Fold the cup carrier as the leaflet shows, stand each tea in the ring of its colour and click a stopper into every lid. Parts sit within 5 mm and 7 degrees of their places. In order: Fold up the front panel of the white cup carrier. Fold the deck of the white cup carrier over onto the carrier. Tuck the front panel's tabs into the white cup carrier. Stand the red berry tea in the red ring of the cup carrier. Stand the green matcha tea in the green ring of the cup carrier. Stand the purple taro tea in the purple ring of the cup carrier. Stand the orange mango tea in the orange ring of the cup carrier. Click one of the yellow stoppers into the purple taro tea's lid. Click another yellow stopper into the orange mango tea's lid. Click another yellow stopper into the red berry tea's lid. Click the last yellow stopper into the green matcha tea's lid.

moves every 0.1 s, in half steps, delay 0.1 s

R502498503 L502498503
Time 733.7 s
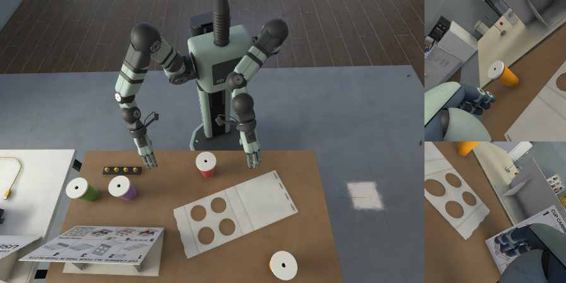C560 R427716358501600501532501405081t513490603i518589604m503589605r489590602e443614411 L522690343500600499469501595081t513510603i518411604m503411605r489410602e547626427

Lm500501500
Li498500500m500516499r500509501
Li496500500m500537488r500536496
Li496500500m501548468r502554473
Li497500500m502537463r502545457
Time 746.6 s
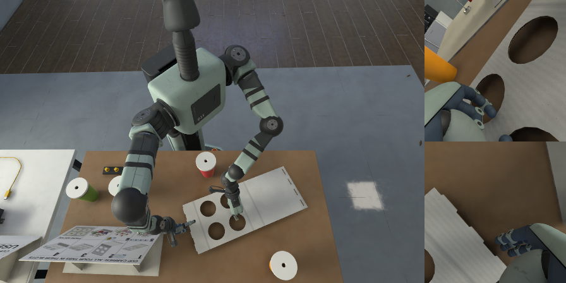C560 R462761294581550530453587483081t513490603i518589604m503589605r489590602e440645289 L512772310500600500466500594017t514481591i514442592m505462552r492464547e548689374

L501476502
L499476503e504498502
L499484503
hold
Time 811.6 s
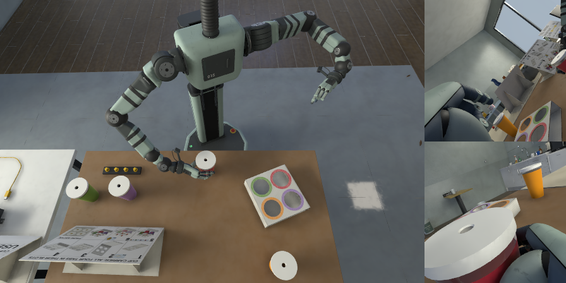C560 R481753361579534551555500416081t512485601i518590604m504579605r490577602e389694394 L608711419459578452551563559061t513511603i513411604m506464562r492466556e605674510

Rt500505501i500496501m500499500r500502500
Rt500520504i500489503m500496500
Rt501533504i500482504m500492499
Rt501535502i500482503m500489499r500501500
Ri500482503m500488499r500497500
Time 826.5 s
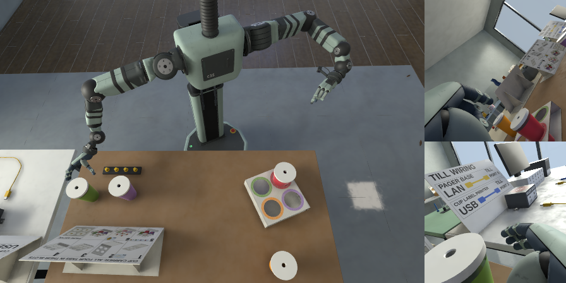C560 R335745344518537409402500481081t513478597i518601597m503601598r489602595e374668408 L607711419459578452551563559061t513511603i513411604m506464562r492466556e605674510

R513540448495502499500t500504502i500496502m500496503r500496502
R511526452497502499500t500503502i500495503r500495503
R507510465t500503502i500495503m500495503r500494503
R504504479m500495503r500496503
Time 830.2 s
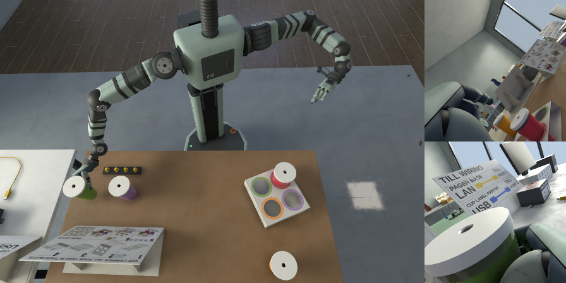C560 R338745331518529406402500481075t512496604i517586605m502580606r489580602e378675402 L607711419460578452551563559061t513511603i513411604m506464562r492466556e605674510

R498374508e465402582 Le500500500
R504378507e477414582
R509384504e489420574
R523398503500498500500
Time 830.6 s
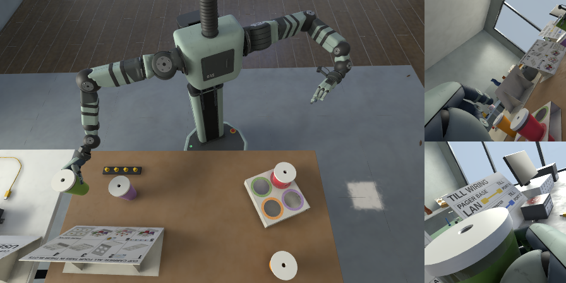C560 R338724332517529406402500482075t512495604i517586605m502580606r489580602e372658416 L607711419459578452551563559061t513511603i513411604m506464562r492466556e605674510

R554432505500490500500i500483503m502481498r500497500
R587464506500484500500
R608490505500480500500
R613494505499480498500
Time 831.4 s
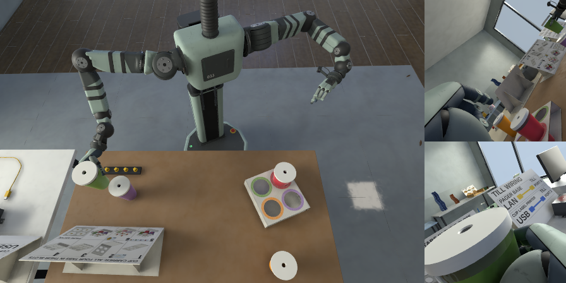C560 R369709332534529411407500464075t512496604i517586605m503580606r489580602e372647427 L607711419459578452551563559061t513511603i513411604m506464562r492466556e605675510

R615498505500480500500
R615496505500480500500
R616498507499480498500
R615496505499480498500
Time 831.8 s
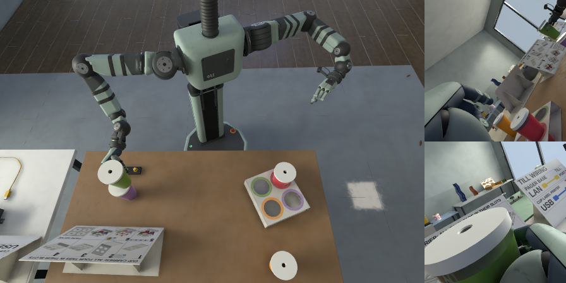C560 R397709333547530417413500450075t512496604i517586605m503580606r489580602e371651423 L607711419459578452551563559061t513511603i513411604m506464562r492466556e605674510

R614496506500480500500i500484503r500496501
R614496506500480500500
R615498505498480501500
R617498504497480499500
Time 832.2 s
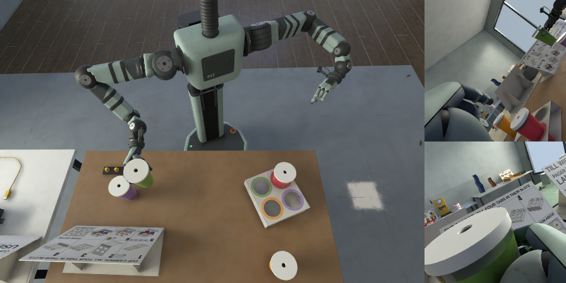C560 R421709334559530425421500439075t512496604i517586605m503580606r489579603e372659415 L607711419459578452551563559061t513511603i513411604m506464562r492466556e605674510

R615498501499480498500i500485503r500498500
R615496496500480500500
R614496499500480500500
R614496504500480500500e551562437
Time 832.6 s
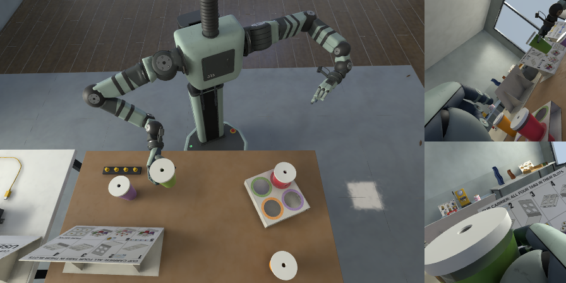C560 R446710333569529434430500428075t512496604i517586605m503580606r489580603e378670400 L607711419459578452551563559061t513511603i513411604m506464562r492466556e605674510

R617496512500480500500e561566438
R614498515500480500500
R615496513497480499500
R615496508498482501500
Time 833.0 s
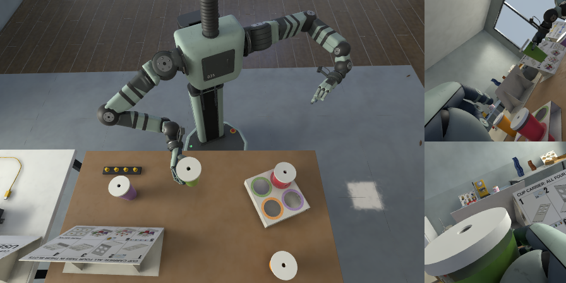C560 R471710334578529444441500419075t512496604i517586605m503580606r489580603e389683387 L607711419459578452551563559061t513511603i513411604m506464562r492466556e605674510

R615496508500482500500
R614496506500480500500
R614498506500480500500e567516464
R611496506500480500500
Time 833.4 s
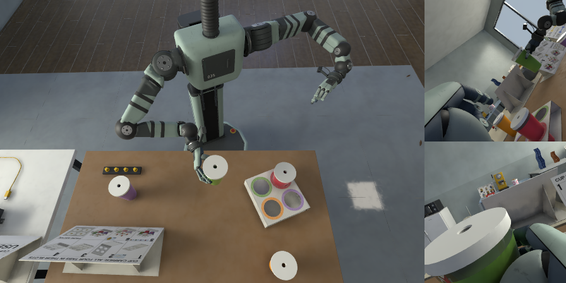C560 R495710335584529455453500412075t512496604i517586605m503580606r489580603e405691376 L608711419459578452551563559061t513511603i513411604m506464562r492466556e605674510

R611496506500480500500
R611496506500480500500
R611498506500480500500e568504478
R608500505500482500500e568510485
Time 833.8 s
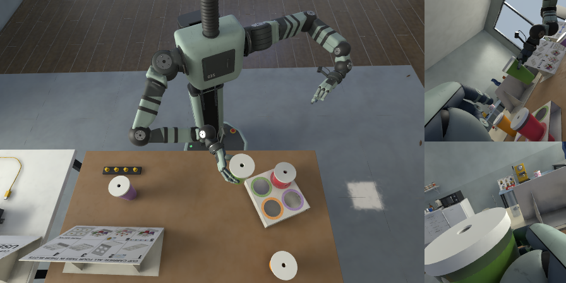C560 R520710336590529468466500406075t512496604i517586605m503580606r489580603e420692369 L608711419459578452551563559061t513511603i513411604m506464562r492466556e605674511

R598506504502482499500t503540498i500486503r500496500
R582518504502484499500
R549546503500490500500
R518574503
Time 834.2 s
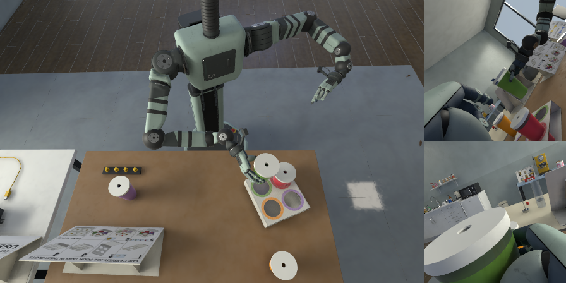C560 R540711336593529478477500403075t512496604i517586605m503580606r489579602e433694366 L608711419459578452551563559061t513511603i513411604m506464562r492466556e605674511

R498590501e521542520
R496586500
R495554503
R497516502
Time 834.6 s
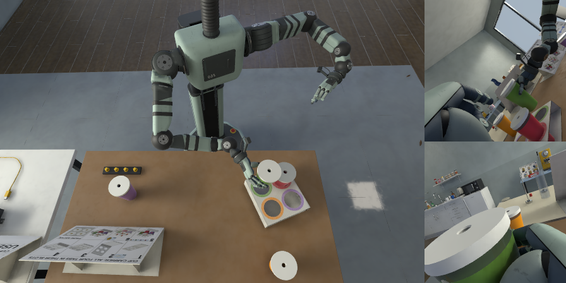C560 R545729337594529481480500402075t512496604i517587605m503580606r488579602e439701369 L608711419459578452551563559061t513511603i513411604m506464562r492466556e605674511

R497498502
hold
hold
hold
R496496500
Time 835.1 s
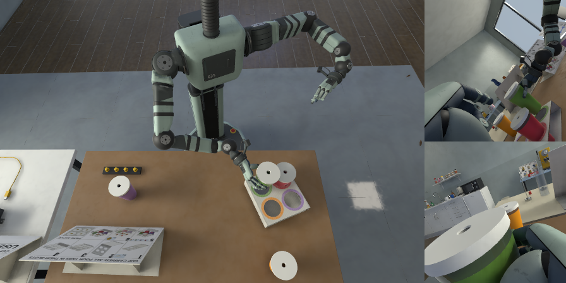C560 R545732337594529481480500402075t512496604i517587605m503580606r488580602e439702370 L608711419459578452551563559061t513511603i513411604m506464562r492466556e605674511

R494496501
hold
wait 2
R496504498500500496500
R495512496500500493500
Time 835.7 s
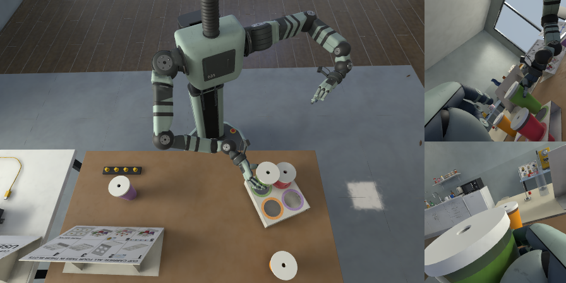C560 R544732337594529481480500402075t512496604i517587605m503580606r488580602e439702370 L608711419459578452551563559061t513511603i513411604m506464562r492466556e605674511

R495518496501500490500
R495518496501500490500
R496528498
R497540499
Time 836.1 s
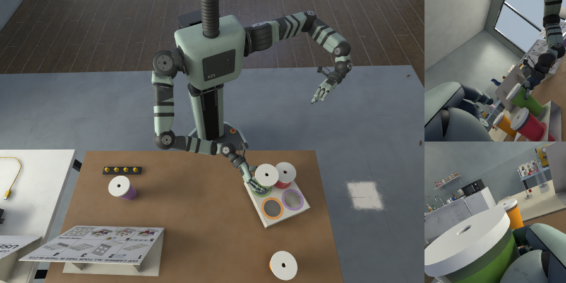C560 R544735335595524481480501402075t512496604i517587605m503580606r488580602e440704371 L608711419459578452551563559061t513511603i513411604m506464562r492466556e605674511

R497548502i500486503r501495501
R496546500
R497542502
R498536501e514522520
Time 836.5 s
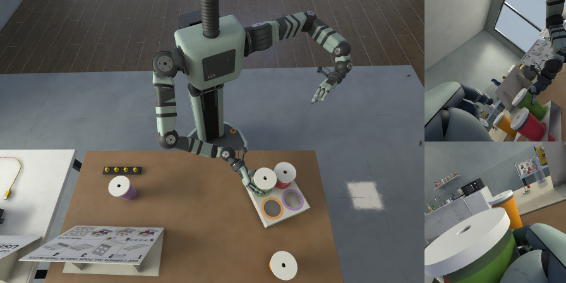C560 R544745335595523481480502402075t512496604i517587605m503580606r489579603e443708374 L608711419459578452551563559061t513511603i513411604m506464562r492466556e605674511

R497528502r500496501e510520517
R497520502
hold
R498500501r500498500
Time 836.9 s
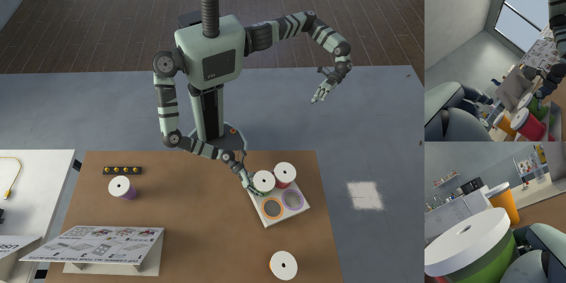C560 R544752335595523481480502402075t512496604i517587605m503580606r489580603e445712377 L608711419459578452551563559061t513511603i513411604m506464562r492466556e605674511

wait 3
Rr501497501
Rt501520502i500493502m500490500r500498500
Rt499500500i499500500m500499500r499500500
Rt500499500i500501500m500501500r500501500
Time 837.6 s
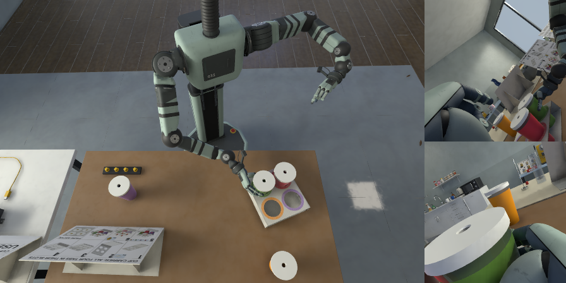C560 R544752335595523480480501402077t512495604i518587605m503581606r489580603e445712377 L608711419459578452551563559061t513511603i513411604m506464562r492466556e605674511

R498500501
Rt501501501m500501500r500502500
Rt501501501i500499500m500501500r500502500
Rt501498500i500503499m500505500r500506500
Rt501496498i500507496m500510498r500510498
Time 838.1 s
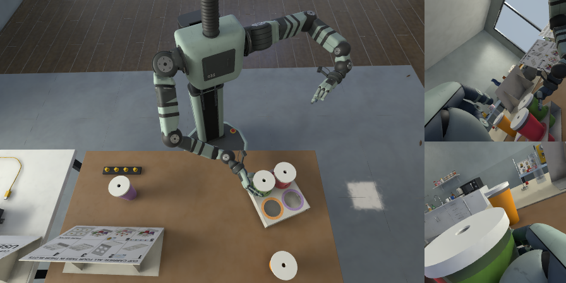C560 R544752335595523480480501402081t512490603i518590604m503582606r489582603e445712377 L608711419459578452551563559061t513511603i513411604m506464562r492466556e605674511

Rt501494497i500511493m500511497r500511497
Rt501494496i500510493m500508497r501508497
Rt500497498i500505497
Ri500498500
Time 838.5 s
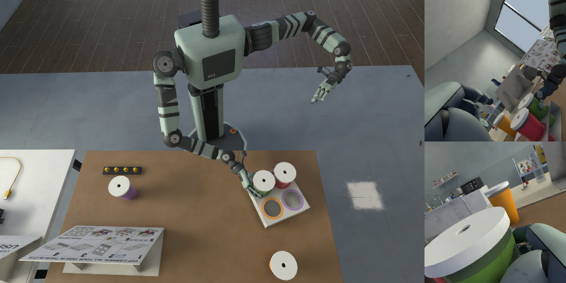C560 R544753335595523481480502402081t513484601i518598600m503593604r489593601e445712378 L608711419459578452551563559061t513511603i513411604m506464562r492466556e605674511

R481496504t500501501i500495503r500501499
R456494508
R431488513
R417478517t500501500
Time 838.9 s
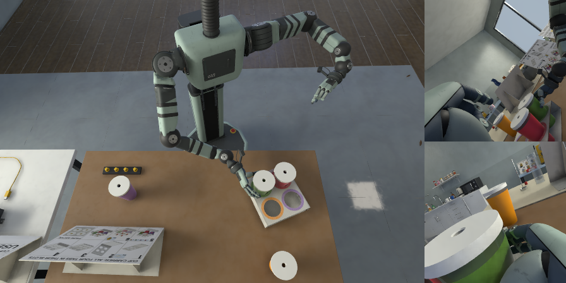C560 R540752336595523480479501402081t513484600i518596601m503594603r490595599e442712377 L608711419459578452551563559061t513511603i513411604m506464562r492466556e605674511

R427452514i500499500
R454422509
R480400505e455456480
R490394503e463454480
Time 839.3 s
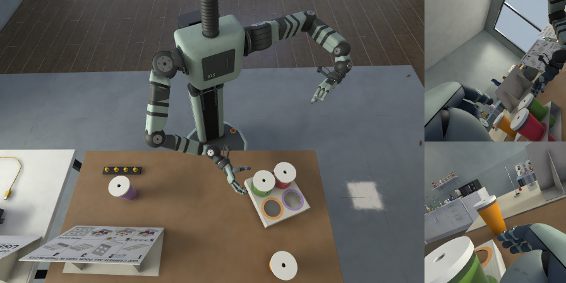C560 R527743339595523480479501402081t513485600i518594602m503594603r489595599e427705374 L607711419459578452551563559061t513511603i513411604m506464562r492466556e605674511

R479402503e460456487
R454422505500502500500
R421450505501506502500t499499499i500501499m500501499r500501500
R392476507502508503500
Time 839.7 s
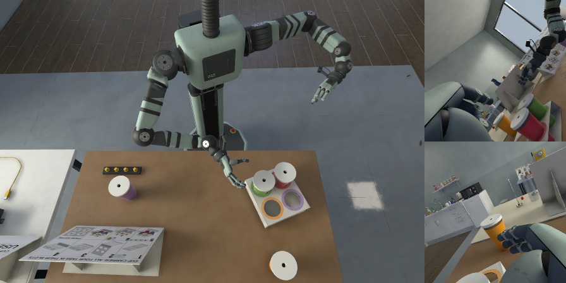C560 R522723339595524480479502402081t513485600i518594601m503594603r489595599e418696372 L608711419459578452551563559061t513511603i513411604m506464562r492466556e605674510

R374492508502508503500t500498499i500502499m500502499r500501499
R368498509500508504500
R366500510501508506500r500501499
R365500509503510505500t500499500
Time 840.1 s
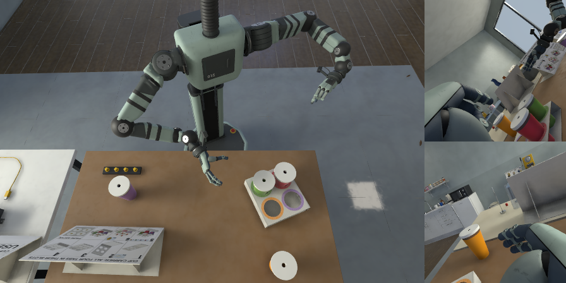C560 R498720341593527475473502404081t513483599i518596600m503596602r489596599e398687379 L608711419459578452551563559061t513511603i513411604m506464562r492466556e605674511

R363498510502510503500i500501499m500501499r500502499
R366500510500510504500
R365500509501508506500t500499499m500502499
R365498509503508505500
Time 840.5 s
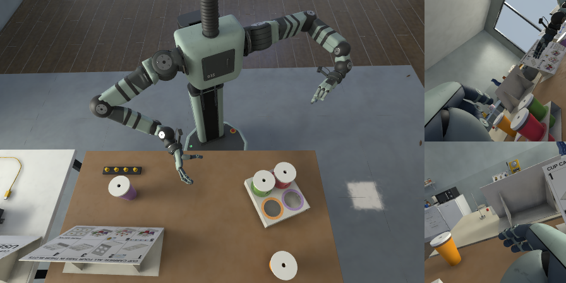C560 R469720343590531468466502406081t513482599i518597600m503597601r489598598e380673396 L607711419459578452551563559061t513511603i513411604m506464562r492466556e605674510

R365498509502510503500t500498499i500501499r500501499e461430591
R366500510502510503500e475434578
R366500510501510506500i500502499m500501499r500501499e486442569
R365498509501510506500e492446563
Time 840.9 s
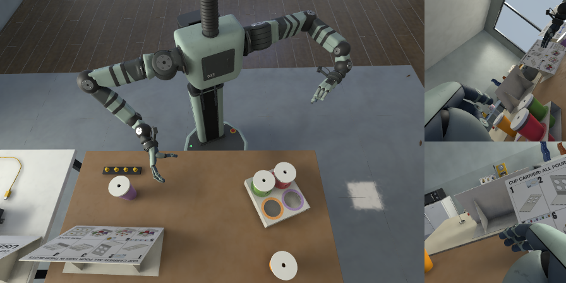C560 R442720345586534463460502408081t513481599i518597599m503598601r489599597e372659415 L607711419459578452551563559061t513511603i513411604m506464562r492466556e605674510

R365498509501508506500t500499499m500502499r500501500e498456550
R365500509503508505500m500501499r500501500
R365500509503510505500t500498499i500501499m500501499r500501499
R368498509500510504500
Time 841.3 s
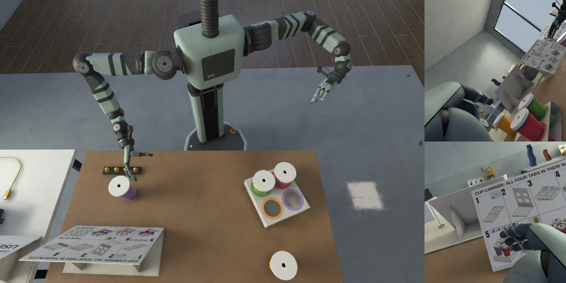C560 R413720346582539458454501411081t513480598i518599598m503600599r489600596e371650426 L607711419459578452551563559061t513511603i513411604m506464562r492466556e605674510

R366498510501510506500t500498499m500501499r500501499
R365500509501510506500
R370504508503510505500t500499499i500501500m500502500r500502499
R376510507503510505500e495526491
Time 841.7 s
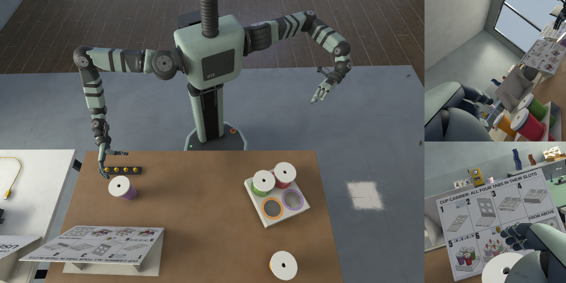C560 R389720348578542454449501414081t513478597i518600597m503600599r489601595e371648431 L607711419459578452551563559061t513511603i513411604m506464562r492466556e605674510

R405530501500508504500m500501500
R452556494499504503500
R489556493
R501530495
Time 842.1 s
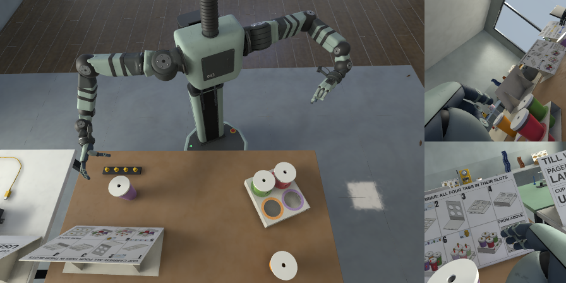C560 R365726349574545450444500417081t513478597i518601597m503602598r489602595e370657428 L607711419459578452551563559061t513511603i513411604m506464562r492466556e605674510

hold
hold
hold
hold
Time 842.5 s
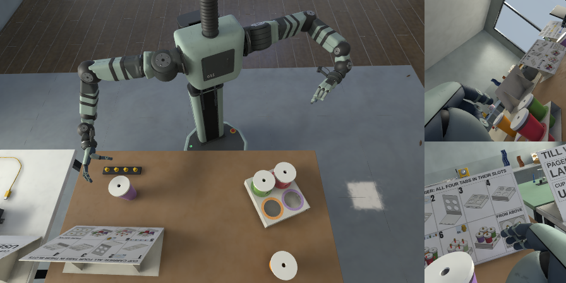C560 R366730348574545450444500417081t513478597i518601597m503602598r489602595e370660426 L607711419459578452551563559061t513511603i513411604m506464562r492466556e605674510

hold
R501502502
hold
R503500501
hold
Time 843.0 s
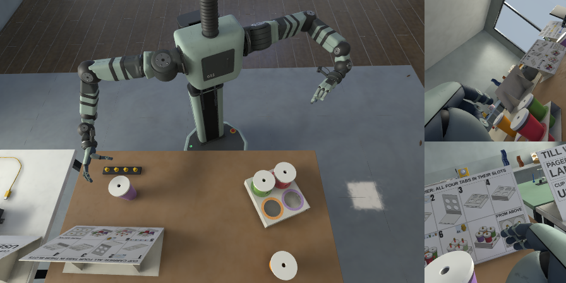C560 R366730348574545450444500417081t513478597i518601597m503602598r489602595e370660426 L607711419459578452551563559061t513511603i513411604m506464562r492466556e605674510

hold
R513522490498500497500
R527544479496500493500
R534550470496500493500
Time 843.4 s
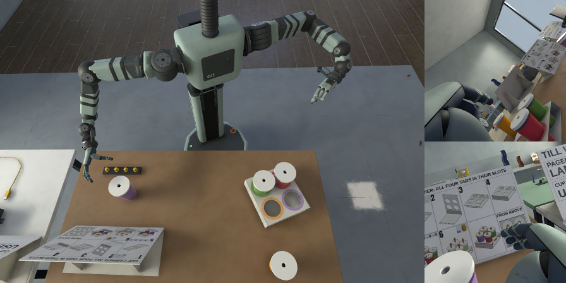C560 R366731348574545450444500417081t513478597i518601597m503602598r489602595e370662425 L607711419459578452551563559061t513511603i513411604m506464562r492466556e605674510

R527544475495500496500
R523538479495500496500
R525536483497500495500i500499500m500499500r500499501e503552521
R530544480496500493500t500501500e509562530
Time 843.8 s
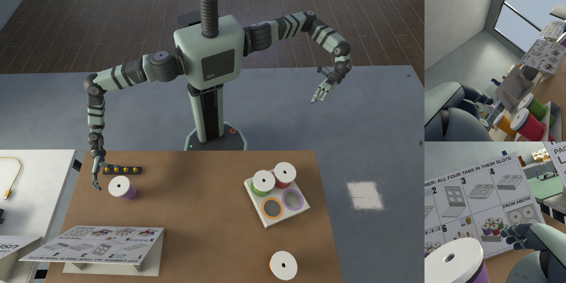C560 R372741343576540448444500417081t513478597i518601597m503602598r489602595e371673420 L607711419459578452551563559061t513511603i513411604m506464562r492466556e605674510

R539550472496500493500i500498501m500498501
R547544465497500495500t500504503i500496503m500495503r500497502
R548530467t500504503r500495503
R535516477500500500500i500495503m500495503r500495503
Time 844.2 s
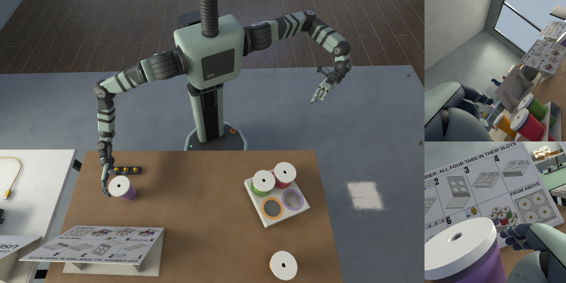C560 R379750337577535447444500417081t513479597i518599598m503600599r489601596e374686423 L607711419459578452551563559061t513511603i513411604m506464562r492466556e605674510

R522506487t500503501i500494503m500495503r500495503
R509500495t500502501i500495503m500495503r500496503
Rt500502501i500496503m500495503r500496503
Rt500502501i500501499m500495502r500495503
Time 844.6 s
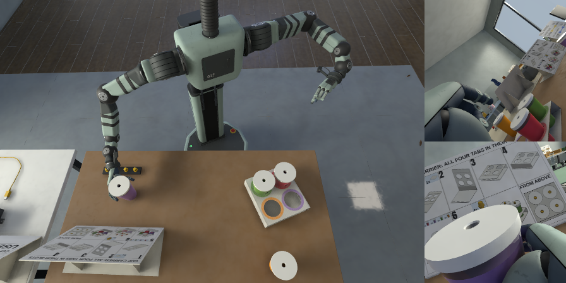C560 R385753333578534447444500417081t513483600i518593602m503593603r489595600e375689422 L607711419459578452551563559061t513511603i513411604m506464562r492466556e605674510

R501498502t500503502m500495501r500494502
Rt500503502m500495500r500493501
Rt500504502m500495500
Rt500500499m500495500r500496500
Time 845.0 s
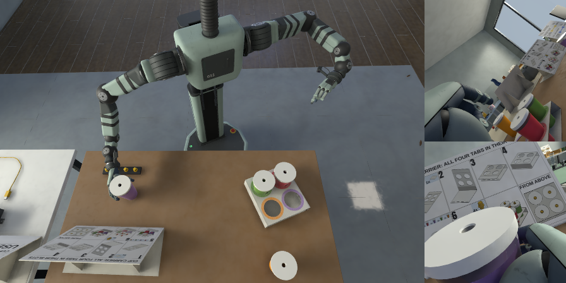C560 R385753333578534447444500417081t513486601i518592603m503587605r489588602e375689422 L607711419459578452551563559061t513511603i513411604m506464562r492466556e605674510

Rt500500499m500494500r500496500
Rm500495500r500496500
Rt500498499m500495500r500496500
Rm500495500r500496500
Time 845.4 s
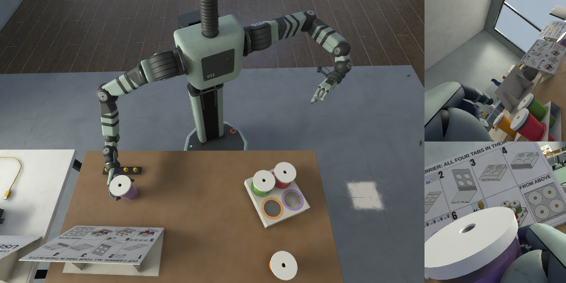C560 R385753333578534447444500417081t513486601i518592603m504580605r489582602e375689422 L607711419459578452551563559061t513511603i513411604m506464562r492466556e605674510

Rt500498499m500495500r500496500
Rt500506502i500493502m500498500r500498500
Rt500520505i500486504m500494500
Rt501534504i500480504m500490499
Rt501533503i500483503m500489499
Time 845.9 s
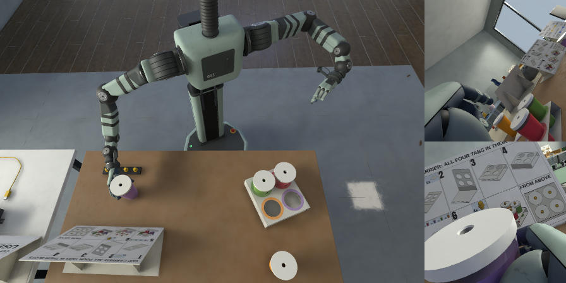C560 R385753332578534447444500417080t513488602i517586605m503577605r490578602e375689422 L607711419459578452551563559061t513511603i513411604m506464562r492466556e605674510

Rt501534502i500482503m500487499r500499500
Rr500498500
hold
Rm500487498
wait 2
R500494500499500498500
R500486500498500497500
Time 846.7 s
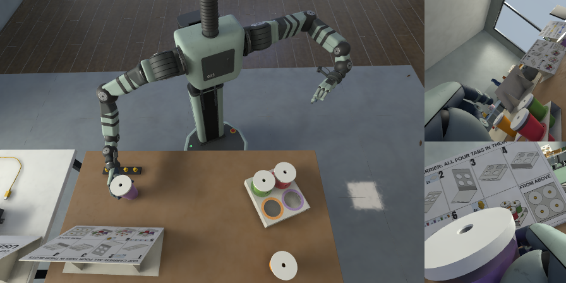C560 R385753333578534447444500417076t513492603i517584606m503576605r490577602e375689422 L607711419459578452551563559061t513511603i513411604m506464562r492466556e605674510

R500470500495500496500
R498452501494500494500r500495500
R499456503
R502474503498500497500
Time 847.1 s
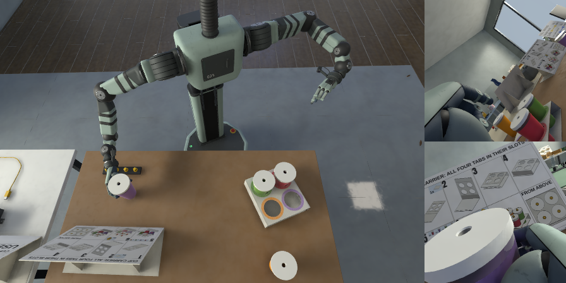C560 R385748332579531447444500417076t511492603i517584606m503577605r489577602e374685422 L607711419459578452551563559061t513511603i513411604m506464562r492466556e605674510

hold
Rt504532501i499483502
R498496501
R497484502
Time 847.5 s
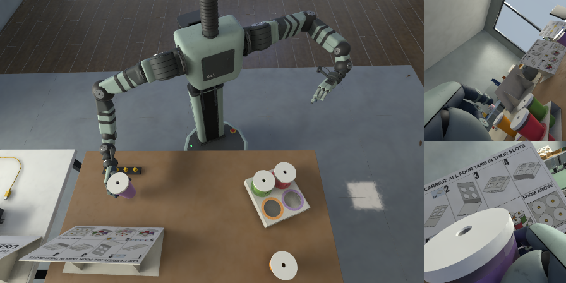C560 R386745332579529446444500417076t511492603i517585606m503577605r489576602e373683421 L607711419459578452551563559061t513511603i513411604m506464562r492466556e605674510

R498466504
R499454503
R502452503
R504454502t502531501m501486499r500498500
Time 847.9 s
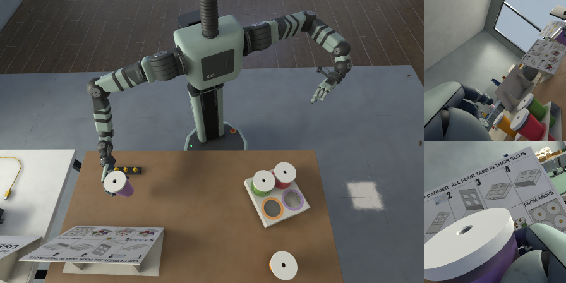C560 R385739333579529446444500417076t512492603i516585605m503577605r489576602e372677419 L607711419459578452551563559061t513511603i513411604m506464562r492466556e605674510

R504450502e491458512
R501440502e486464550
R498428504e486466567
R498420504e489466567
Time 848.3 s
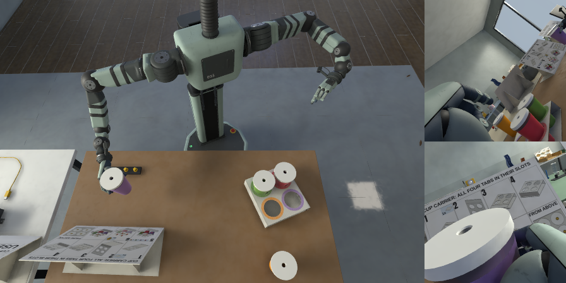C560 R385729332579529446444501417077t512492603i516585605m503577606r489576602e371667421 L607711418459578452551563559061t513511603i513411604m506464562r492466556e605674510

R499404503e497458565
R501398502e499450552
R501432502i501483503r500496500e501468532
R501470502
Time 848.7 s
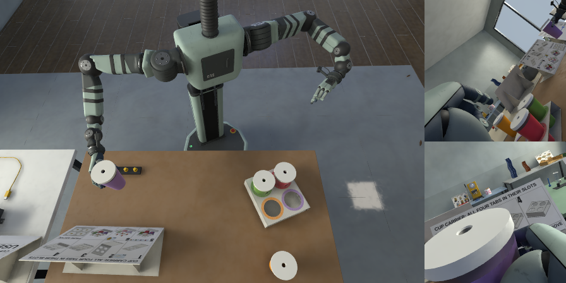C560 R385711333579530447444500417077t512492603i517585605m503577606r489576602e370659433 L607711419459578452551563559061t513511603i513411604m506464562r492466556e605674510

hold
Rt501530502r500498500
R498498501 B501500501
B507503510
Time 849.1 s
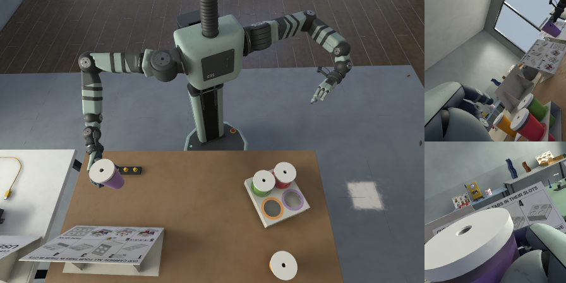C560 R385709333579529447444500417077t512491603i517585606m503577606r489576602e370657435 L607711419460578452551563559061t513511603i513411604m506464562r492466556e605674510

Ri500484503r501497500 B517508525
B528514541
B538519555
B545523565
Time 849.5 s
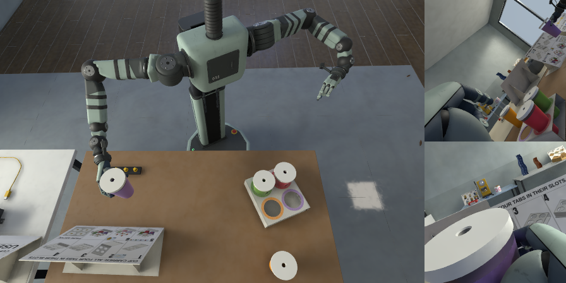C560 R403709319584529453451500413076t511492603i517584606m503577606r489576602e377657423 L617711424464578449546563563061t513511603i513411604m506464562r492466556e607674513

B549526571
Rt503530502r500496501 B549526572
B546524568
B541521561
